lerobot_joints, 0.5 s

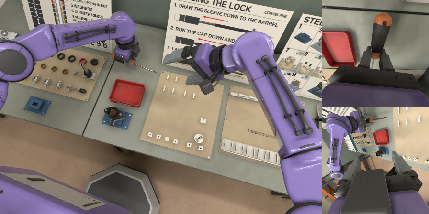R joints 141 44 36 93 10 -73 32, 530 -159 278, 0 71 -71, 0 -71 -71, 94. L joints 107 -3 33 50 -13 -76 -41, 632 73 57, 0 0 -100, 100 -5 0, 27. Torso joints 708. Base. Camera 218 -217 787, 34 13 -93, 34 -94 0
{"right_j1.pos": 141.5, "right_j2.pos": 44.3, "right_j3.pos": 35.8, "right_j4.pos": 92.7, "right_j5.pos": 9.8, "right_j6.pos": -73.0, "right_j7.pos": 31.6, "right_grip.pos": 100, "left_j1.pos": 107.5, "left_j2.pos": -2.9, "left_j3.pos": 33.3, "left_j4.pos": 50.1, "left_j5.pos": -13.1, "left_j6.pos": -76.3, "left_j7.pos": -41.5, "left_grip.pos": 28, "t1.pos": 707.6, "forward.pos": 0.0, "left.pos": 0.0, "turn_left.pos": 0.0}

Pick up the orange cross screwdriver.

{"right_j1.pos": 141.5, "right_j2.pos": 44.3, "right_j3.pos": 35.7, "right_j4.pos": 92.8, "right_j5.pos": 9.6, "right_j6.pos": -72.8, "right_j7.pos": 31.4, "right_grip.pos": 100, "left_j1.pos": 108.1, "left_j2.pos": -2.2, "left_j3.pos": 34.7, "left_j4.pos": 50.7, "left_j5.pos": -13.7, "left_j6.pos": -77.6, "left_j7.pos": -40.5, "left_grip.pos": 0, "t1.pos": 708.9, "forward.pos": 0.1, "left.pos": 0.0, "turn_left.pos": 0.0}
